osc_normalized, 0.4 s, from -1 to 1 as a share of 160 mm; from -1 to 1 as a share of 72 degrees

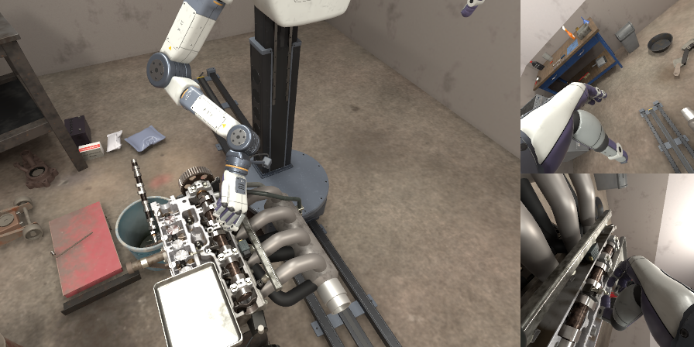R 435 -450 759, -2 -67 -74, 100 -3 0, 7, tips 17 31 107, 18 63 108, 7 43 74, -10 40 66, -21 39 59. L 625 -13 1258, 0 0 -100, -100 0 0, 96, tips 15 12 123, 21 -106 124, 4 -106 125, -13 -107 122, -28 -104 102. Base. Camera 920 -563 1474, -61 29 -74, 44 90 -1

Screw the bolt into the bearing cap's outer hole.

[-0.006, 0.015, -0.005, 0.217, -0.005, 0.001, 0.85, 0.000, 0.000, 0.000, 0.000, 0.000, 0.000, 0.000, 0.000, 0.000, 0.000, 0.000, 0.000, 0.000, 0.000, 0.000, 0.000, 0.000, 0.000, 0.000, 0.000, 0.000, -1.00, 0.000, 0.000, 0.000, 0.000, 0.000, 0.000, 0.000, 0.000, 0.000, 0.000, 0.000, 0.000, 0.000, 0.000, 0.000, 0.000, 0.000, 0.000]
